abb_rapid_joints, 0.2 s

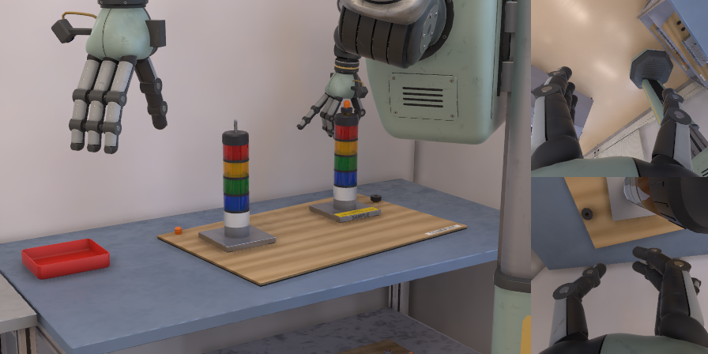R joints 89 81 -95 66 -78 1 22, 451 -694 193, 10 -5 -99, 60 80 2, 38, tips 0 -29 145, 23 27 146, 0 27 146, -23 103 129. L joints 14 130 -6 127 -72 36 -144, 338 445 406, 0 0 -100, 0 -100 0, 126, tips 0 76 145, 23 -74 147, 0 -74 147, -23 -74 147. Torso joints 796. Base. Camera -246 1357 608, 39 -89 -24, -92 -40 0
T_ROB_R: MoveAbsJ [89.4,81.0,-95.1,66.1,-78.3,0.7,22.4], vmax, fine, tool0;
T_ROB_R: g_MoveTo 38.1;
T_ROB_R: Set_thumb [0.0,-28.9,144.7];
T_ROB_R: Set_index [23.0,27.1,146.2];
T_ROB_R: Set_middle [0.0,26.8,146.1];
T_ROB_R: Set_ring [-23.0,102.9,129.0];
T_ROB_L: MoveAbsJ [13.9,129.6,-5.5,127.3,-72.4,36.4,-143.8], vmax, fine, tool0;
T_ROB_L: g_MoveTo 126.1;
T_ROB_L: Set_thumb [0.0,75.7,144.9];
T_ROB_L: Set_index [23.0,-74.1,146.5];
T_ROB_L: Set_middle [0.0,-74.1,146.5];
T_ROB_L: Set_ring [-23.0,-74.1,146.5];
Set_torso [796.2];
Set_base [0.0,0.0,0.0];

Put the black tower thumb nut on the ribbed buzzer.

T_ROB_R: MoveAbsJ [83.8,81.6,-96.9,63.5,-74.4,3.9,23.2], vmax, fine, tool0;
T_ROB_R: g_MoveTo 38.5;
T_ROB_R: Set_thumb [0.0,-29.4,144.7];
T_ROB_R: Set_index [23.0,27.5,146.2];
T_ROB_R: Set_middle [0.0,27.2,146.2];
T_ROB_R: Set_ring [-23.0,103.1,129.0];
T_ROB_L: MoveAbsJ [13.8,129.6,-5.5,127.2,-72.4,36.4,-143.8], vmax, fine, tool0;
Set_base [-0.1,0.0,0.0];
